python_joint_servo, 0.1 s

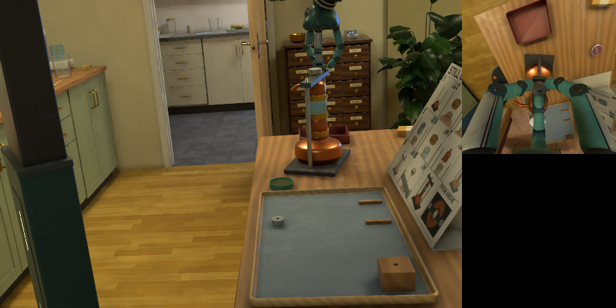R joints 12 68 28 39 -107 78, 649 -54 260, 0 0 -100, 14 -99 0, 23, tips 0 -20 152, 18 10 153, -17 10 153. Torso joints 843. Base. Camera -283 -1184 484, 46 83 -30, 86 -50 -9
arm.servo_j([0.210, 1.181, 0.486, 0.685, -1.871, 1.358])
arm.gripper.move(0.023)
arm.move_thumb(0.000, -0.020, 0.152)
arm.move_index(0.018, 0.010, 0.153)
arm.move_middle(-0.017, 0.010, 0.153)
torso.move(0.843)
base.move(0.000, 0.000, 0.000)

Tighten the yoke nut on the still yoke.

arm.servo_j([0.210, 1.180, 0.488, 0.686, -1.872, 1.359])
arm.gripper.move(0.007)
arm.move_thumb(0.000, -0.015, 0.150)
arm.move_index(0.010, 0.006, 0.149)
arm.move_middle(-0.009, 0.006, 0.149)
